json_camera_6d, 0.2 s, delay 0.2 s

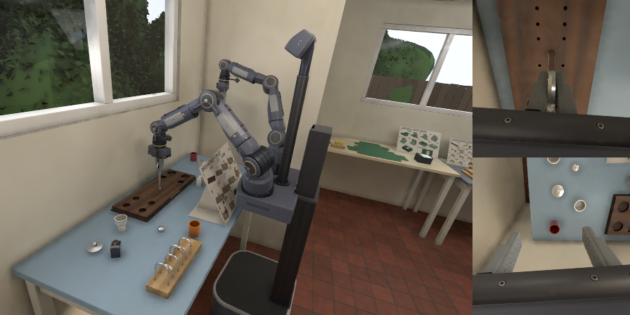R -93 -374 1594, -12 92 37, -21 34 -92, 77. L -405 56 1272, -11 92 37, 92 24 -32, 9. Base. Camera 721, 11 -92 -37
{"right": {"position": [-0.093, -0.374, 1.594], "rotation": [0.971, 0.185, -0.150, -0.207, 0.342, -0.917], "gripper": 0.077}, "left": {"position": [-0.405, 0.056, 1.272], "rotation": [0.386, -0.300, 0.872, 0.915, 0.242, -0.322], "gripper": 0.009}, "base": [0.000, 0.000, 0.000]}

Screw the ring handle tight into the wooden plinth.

{"right": {"position": [-0.093, -0.374, 1.594], "rotation": [0.971, 0.184, -0.150, -0.207, 0.343, -0.916], "gripper": 0.077}, "left": {"position": [-0.405, 0.057, 1.272], "rotation": [0.577, -0.239, 0.781, 0.809, 0.301, -0.505], "gripper": 0.000}, "base": [0.000, 0.000, 0.000]}
